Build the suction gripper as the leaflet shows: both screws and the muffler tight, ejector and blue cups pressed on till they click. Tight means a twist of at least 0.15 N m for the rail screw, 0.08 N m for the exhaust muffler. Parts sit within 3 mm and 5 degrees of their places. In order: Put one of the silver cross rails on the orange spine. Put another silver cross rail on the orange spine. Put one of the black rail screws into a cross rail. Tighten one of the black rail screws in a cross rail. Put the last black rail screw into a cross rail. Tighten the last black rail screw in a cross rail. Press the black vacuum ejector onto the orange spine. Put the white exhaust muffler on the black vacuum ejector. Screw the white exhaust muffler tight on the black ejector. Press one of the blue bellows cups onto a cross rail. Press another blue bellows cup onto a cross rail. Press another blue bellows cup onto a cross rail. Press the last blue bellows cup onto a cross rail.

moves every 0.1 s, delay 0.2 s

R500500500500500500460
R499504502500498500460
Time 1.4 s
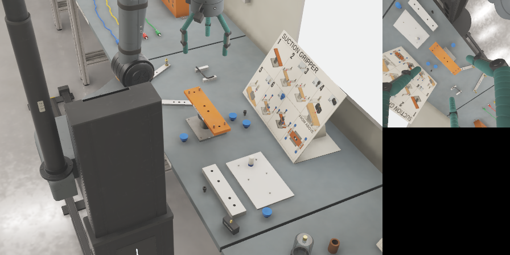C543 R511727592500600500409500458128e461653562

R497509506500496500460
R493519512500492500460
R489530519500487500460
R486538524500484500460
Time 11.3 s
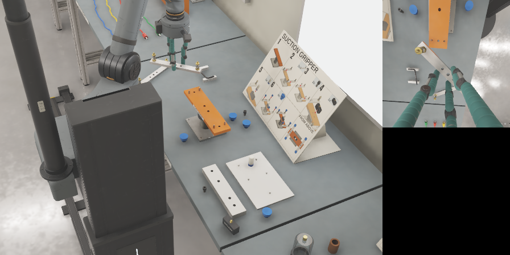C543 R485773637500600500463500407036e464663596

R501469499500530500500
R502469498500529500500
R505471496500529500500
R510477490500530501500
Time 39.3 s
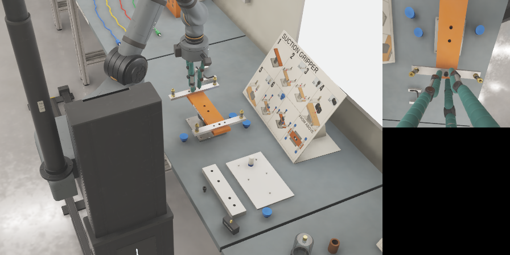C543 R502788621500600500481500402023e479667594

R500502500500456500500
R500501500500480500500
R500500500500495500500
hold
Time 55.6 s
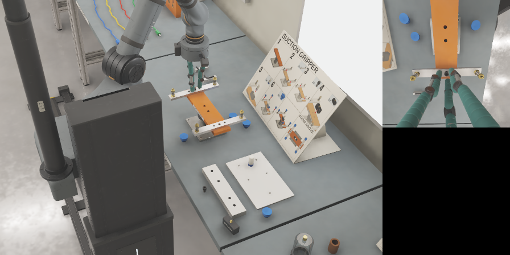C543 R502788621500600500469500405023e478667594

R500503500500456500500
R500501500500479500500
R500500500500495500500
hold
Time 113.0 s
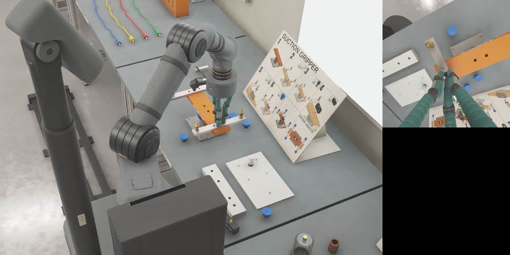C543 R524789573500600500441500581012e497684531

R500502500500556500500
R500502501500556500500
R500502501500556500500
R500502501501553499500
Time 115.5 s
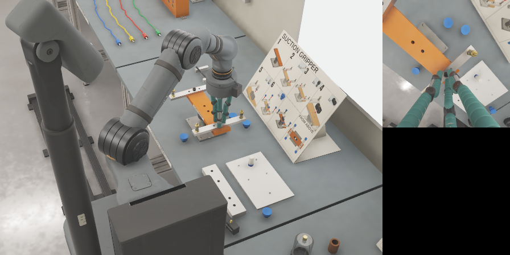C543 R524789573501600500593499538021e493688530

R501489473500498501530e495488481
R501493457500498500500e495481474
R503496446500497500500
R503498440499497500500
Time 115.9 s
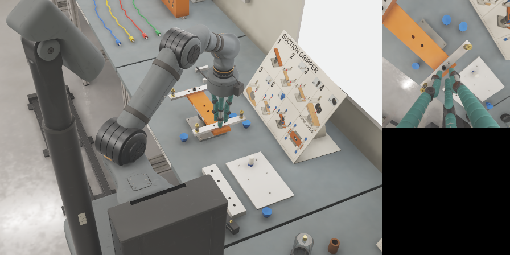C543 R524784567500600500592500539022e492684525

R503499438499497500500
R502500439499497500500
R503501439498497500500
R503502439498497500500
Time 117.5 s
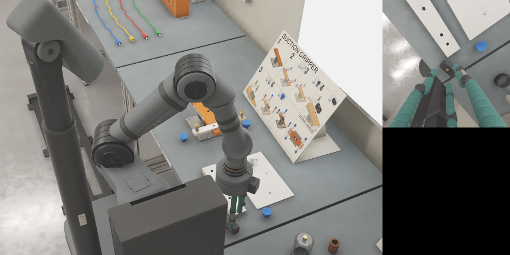C543 R529800481500600500585500553052e502674479

hold
R500506499500498500500
R499512497500497500500
R499516498500496500500
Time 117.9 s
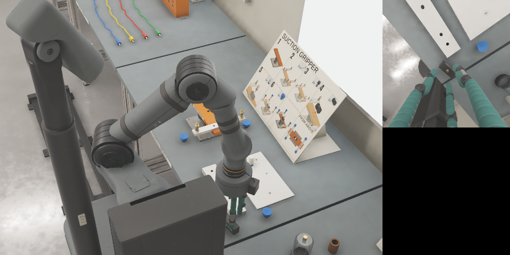C543 R529801481500600500585500553052e502675479

R500517499500496500500
R500516500
R500514500
R500508500
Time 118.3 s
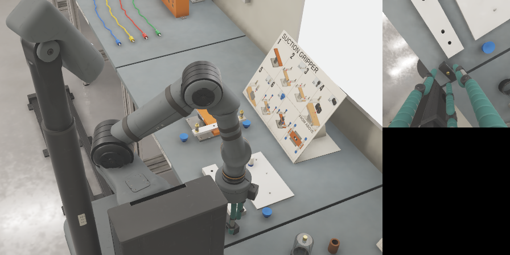C543 R529808480500600500582500557052e506679479

hold
hold
R500500500500500500460
R500500500500500500460
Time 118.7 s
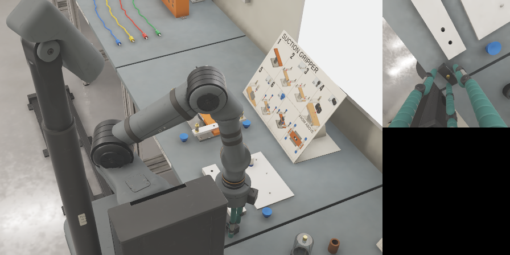C543 R529812480500600500582500558052e508682479

R500500500500500500460
R500500500500500500460
R500500500500500500461
hold
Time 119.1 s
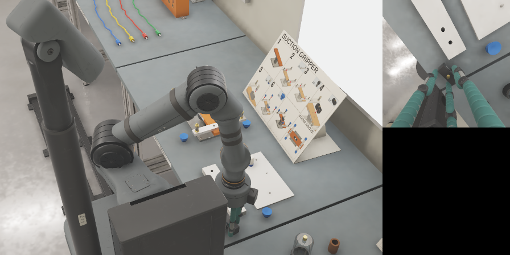C543 R529812480500600500582500558039e508682479

hold
hold
hold
hold
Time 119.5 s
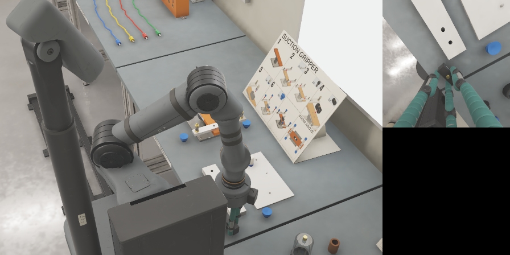C543 R529812480500600500582500558033e508682479

R500492500
R500482501
R499467505500501500500
R498457512500502500500
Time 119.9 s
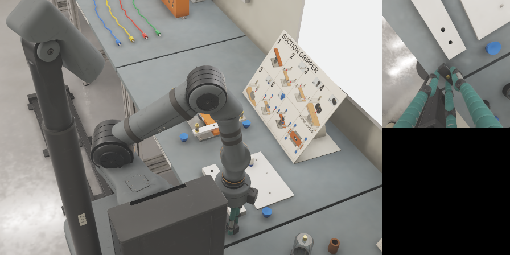C543 R529810480500600500582500558032e508681479

R496456524500502501500
R495462536500502501500
R494470546500503501500
R493478552
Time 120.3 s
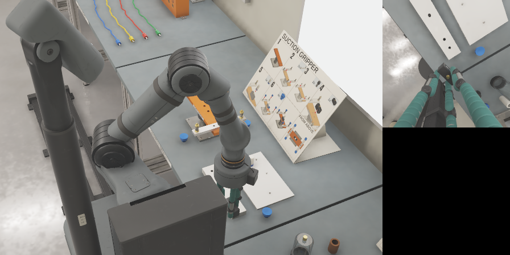C543 R528793486501600500583499556032e496669482

R493485554501502500500
R492490556501503500500
R492494556
R492497557501502500500
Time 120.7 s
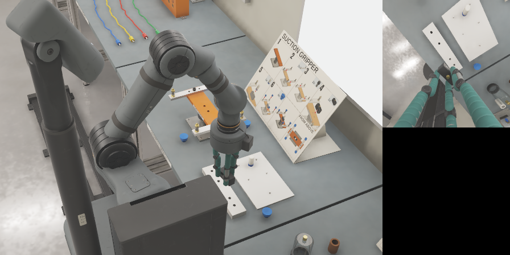C543 R525783507501600499585500553032e488665492

R492499558502503500500
R492500557
R492500557501502500500
R493500557501503500500
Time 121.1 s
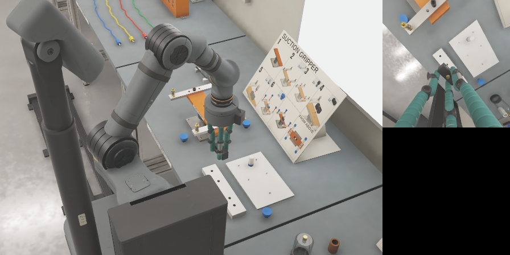C543 R521781532500600499587500549032e486669504

R493501557
R492501557502502500500
R492502557502503500500
R493502557
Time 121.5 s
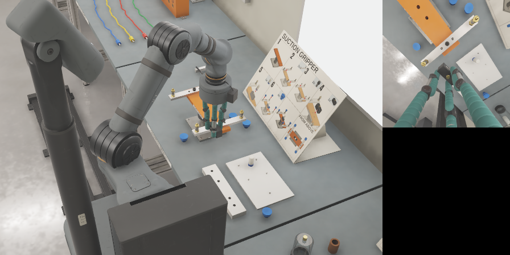C543 R517781557500600499589500546032e486676518

R493503557501502500500
R493504554501502500500
R494507544502502500500
R496509533
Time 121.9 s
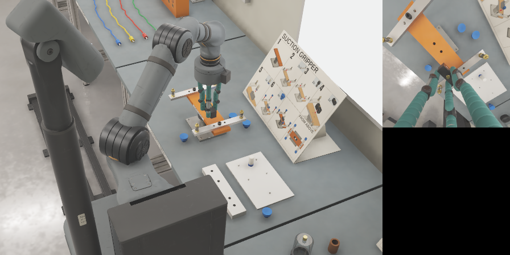C543 R514781581500600498590500543032e488686534

R499512517
R501515506
R501510501
hold
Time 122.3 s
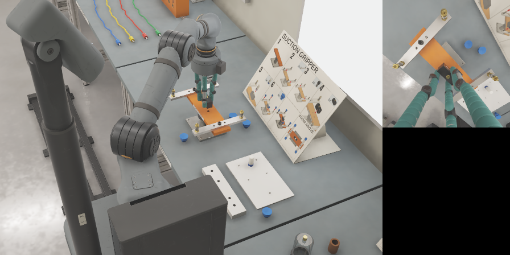C543 R511785596500600499591500541032e490697543

R500500500
hold
hold
R499501499500501500500
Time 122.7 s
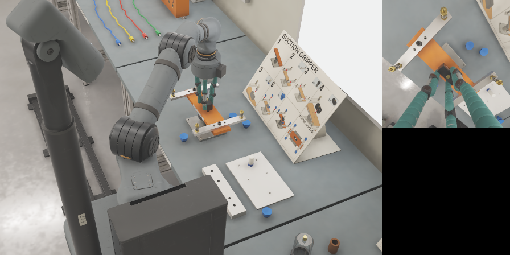C543 R512788596500600500591500541032e490698543

R499502499
hold
R500501500
R500502500
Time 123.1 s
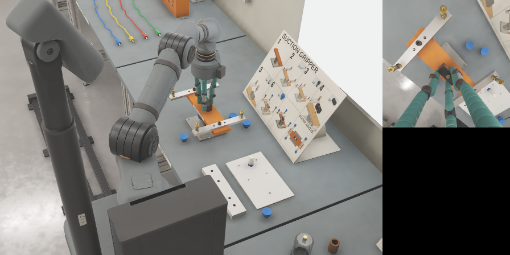C543 R511788596500600500591500541032e489698543

R500502500
R500502500
R500503500
hold
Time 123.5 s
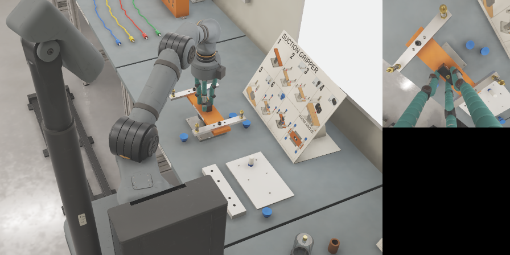C543 R511789596500600500591500541032e489698543

hold
hold
R500503500
R500507500
R500508500
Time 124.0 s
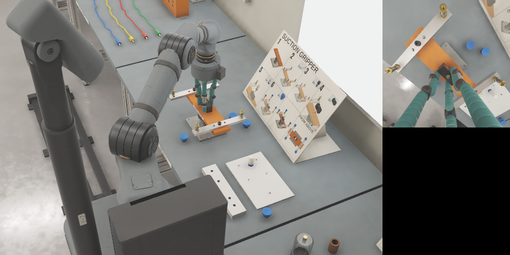C543 R511790596500600500591500541032e489699543

R500512499
R500515500
R499517499
R499518499
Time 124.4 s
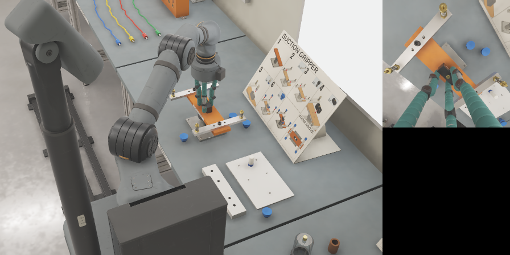C543 R511790596501600501591499541032e489700544

hold
hold
R499515499
R499511499
R499508499
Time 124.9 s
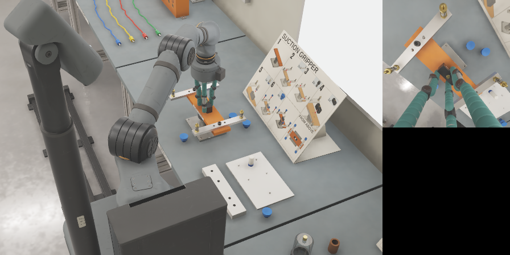C543 R511791596501600501591499541032e489700544

R499504499
R499500499
R499498499
R499497499
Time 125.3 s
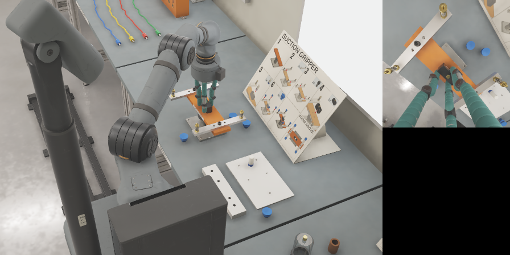C543 R511791596501600501591499541032e489699543

hold
hold
R499498499
R499500499499500501513
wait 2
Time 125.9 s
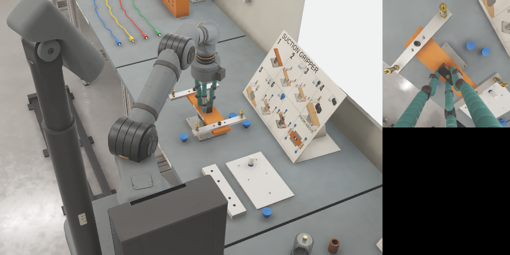C543 R511791596501600501591499541032e489699543

hold
hold
hold
hold
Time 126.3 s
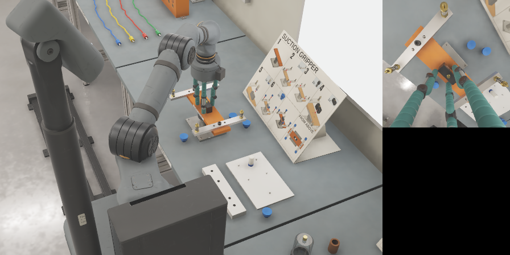C543 R511790596500600500591500541046e489699544

hold
R501492500
R501482500500499500500
R501468499500495500500
R502458496500491500486
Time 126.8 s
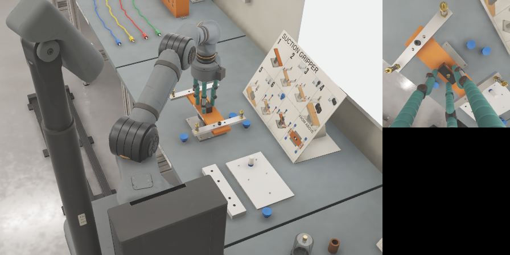C543 R511789596500600500591500541046e490699543

R510455487500487500500
R518458476499485500500
R529470464499483500500
R535484456499482500500
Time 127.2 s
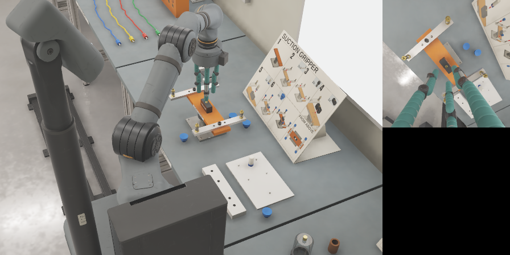C543 R513772593500600501585499552039e490689539

R538494452499481501500
R538499451499481500500
R539501451499482500500
R538500452499482500500
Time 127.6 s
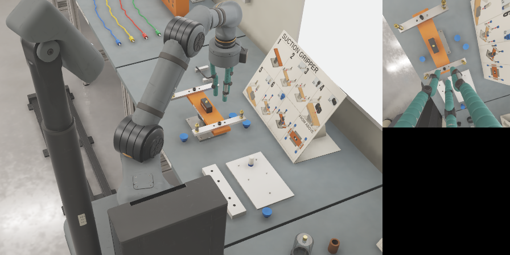C543 R527763576500600501568499573032e496677527

R536500455499483500500
R530503461499485500500
R520514473499487500500
R511527486499488500500
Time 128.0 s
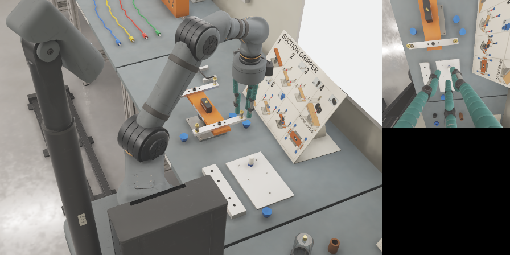C543 R544763555500600501545499589032e504671515

R505543495499487500500
R501554500499484499500
R500557500500483499500
R499552500501485499500
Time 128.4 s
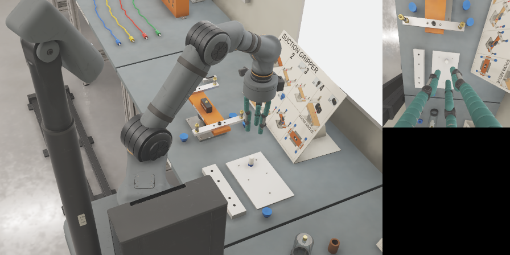C543 R551775547499600500526500596032e511674514

R499539500501490499500
R500524501
R500511501500499500500
hold
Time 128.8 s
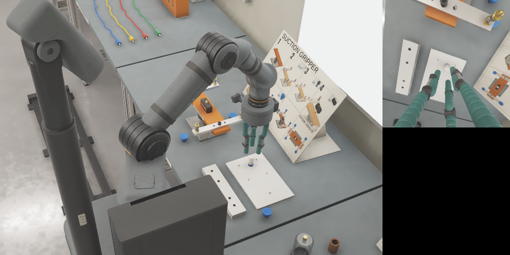C543 R551797547500600500505500600032e516684519

hold
hold
R500505500
R501511500
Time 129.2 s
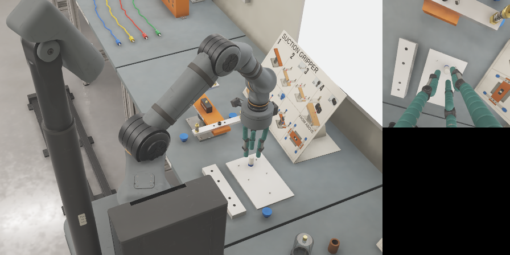C543 R551800547500600500504500600032e517686520

R502516500
R501517500
R500516500
R500513500
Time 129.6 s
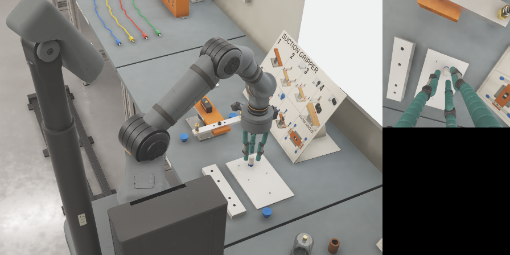C543 R551805547499600500504500600032e519689521

R500507500
R500502500
hold
hold
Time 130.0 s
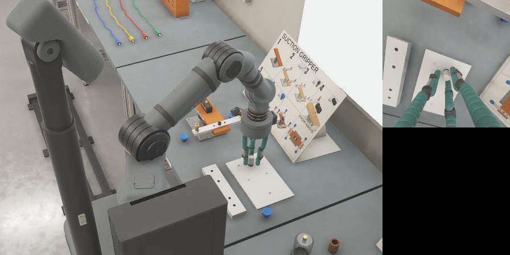C543 R551810547500600500504500600032e520692522

hold
R500500500500500500468
hold
hold
hold
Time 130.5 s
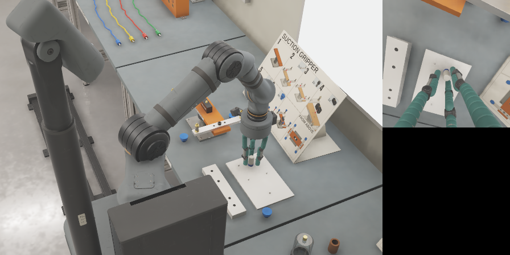C543 R551810547500600500504500600030e520692522

hold
hold
hold
hold
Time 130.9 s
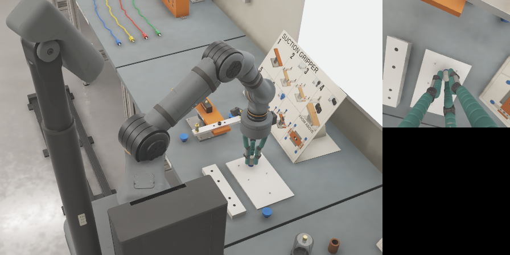C543 R551810547500600500504500600017e520692522

hold
hold
R500492500500499500500
R499482501500497500500
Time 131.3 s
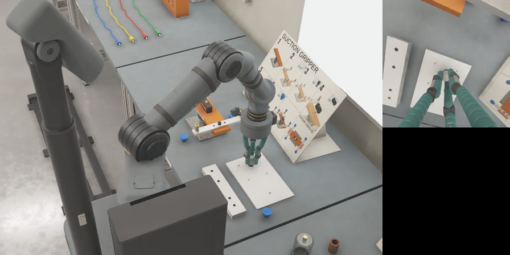C543 R551810547500600500504500600016e520692522

R494470507500489500500
R489462515500481500500
R481462525499477500500
R475468533499476500500
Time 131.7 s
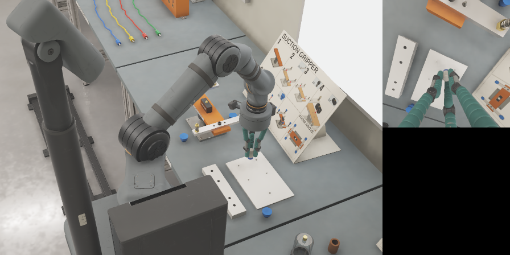C543 R549800549500600501492499600016e517687521

R471474538500475500500
R469477541500475501500
R469481541500475501500
R468484542500475500500
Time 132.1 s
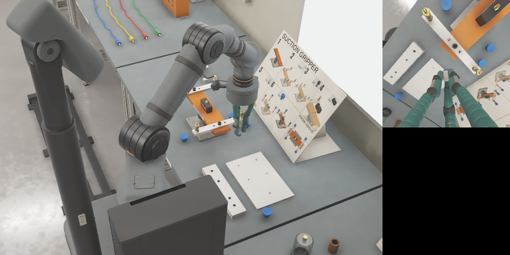C543 R538786564501600500456500590016e507680525

R468486543501476500500
R468487542501476501500
R469491540500476501500
R473496536500480500500
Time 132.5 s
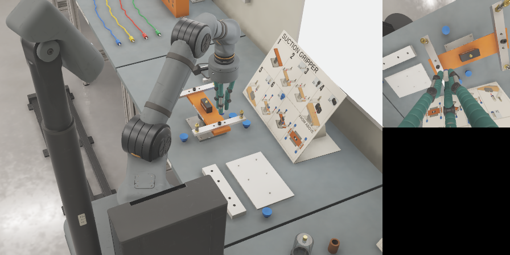C543 R524779582500600500426501567016e499682533

R481502526501488500500
R489506516
R496504507
hold
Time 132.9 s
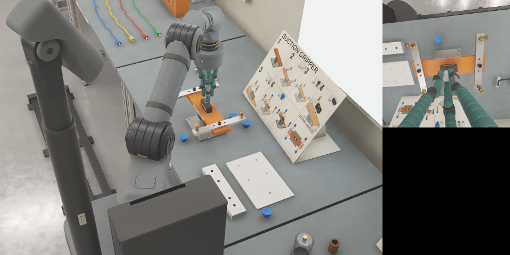C543 R513778596500600499412501547016e495689541

R500500500
hold
hold
R501501499
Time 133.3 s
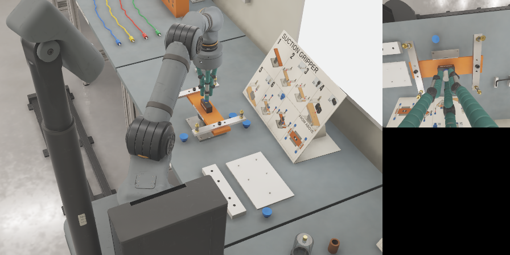C543 R513779597500600500412500547016e494690542

R501502499
R501503500
R500503500
R500503500
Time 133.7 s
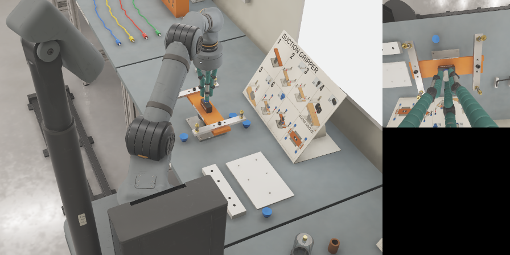C543 R513779596500600500412500547016e494690542

R500503500
hold
hold
R500502499500525500500
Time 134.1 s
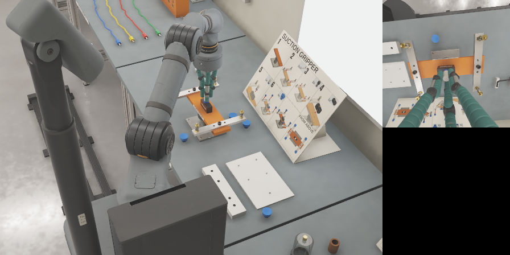C543 R513780597500600500412500547016e494691543

R500503499500550500500
R500503499500557500500
R500503499500555501500
R500503499500555501500
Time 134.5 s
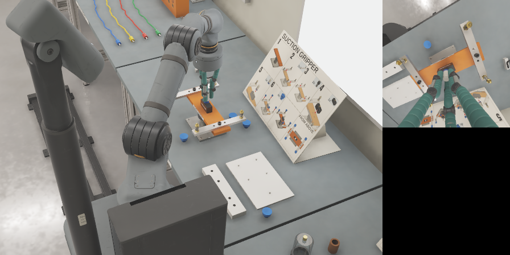C543 R513781597500600500443500582016e494691543

R500503499500555500500
R500503499500555500500e494510501
R500503499500554500500
R500503499500555500500
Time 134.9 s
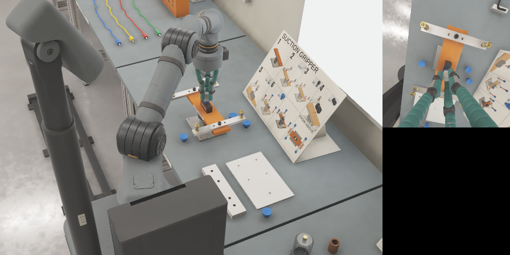C543 R513781597500600500522500598016e492694543

R500503499500555500500
R500503499500555500500
R500503499500554500500
R500503499500554500500
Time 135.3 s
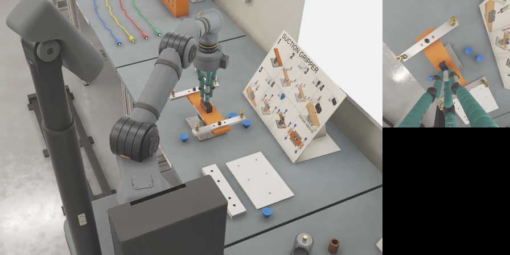C543 R513781597500600500587500549016e490698543

R500503499500554500500
R500503499500555500500
R500503499500551500500
R500503499500532500500
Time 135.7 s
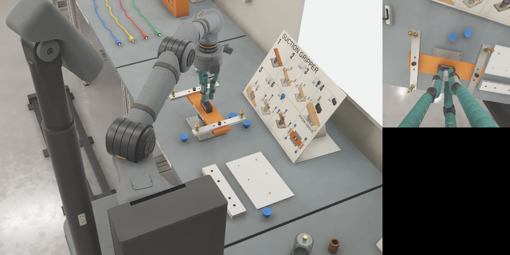C543 R513781597500600500595500470016e489701543

R500503499500511500500
hold
hold
R500503499500500500510
